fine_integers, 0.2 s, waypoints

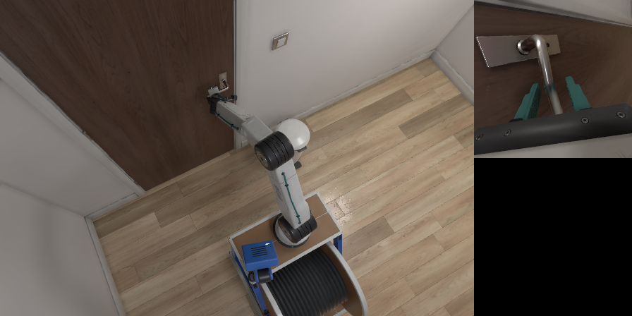R 1001 -4 1014, 70 -21 -68, -70 0 -72, 44. Camera 162 314 2413, 31 -17 -93, -46 -89 1
100057,-391,101391,-17218,18858,-9516,4390

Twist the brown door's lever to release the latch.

100005,-561,101368,-17220,18854,-9519,390
